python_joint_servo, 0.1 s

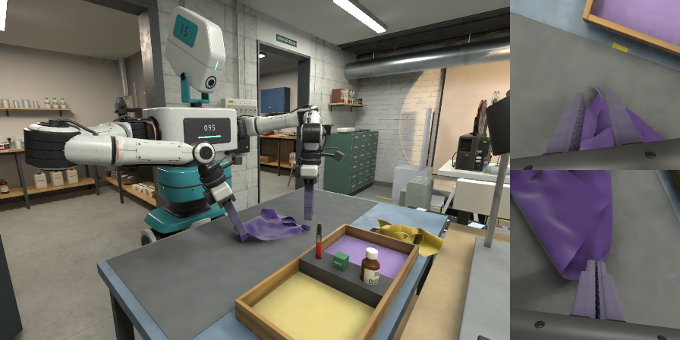R joints 90 48 -99 128 -105 60 21, 392 -77 42, 20 36 -91, 88 -47 1, 2. L joints 101 28 -106 90 100 -80 -93, 494 124 62, 0 0 -100, 45 -89 0, 30. Torso joints 355. Base. Camera 892 -532 364, -68 70 -20, 72 70 -1
right.servo_j([1.567, 0.846, -1.727, 2.239, -1.829, 1.048, 0.373])
right.gripper.move(0.002)
left.servo_j([1.770, 0.489, -1.846, 1.573, 1.746, -1.394, -1.625])
left.gripper.move(0.030)
torso.move(0.355)
base.move(0.000, 0.000, 0.000)

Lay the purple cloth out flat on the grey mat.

right.servo_j([1.568, 0.846, -1.727, 2.239, -1.829, 1.048, 0.372])
right.gripper.move(0.000)
left.servo_j([1.765, 0.488, -1.848, 1.573, 1.742, -1.389, -1.485])
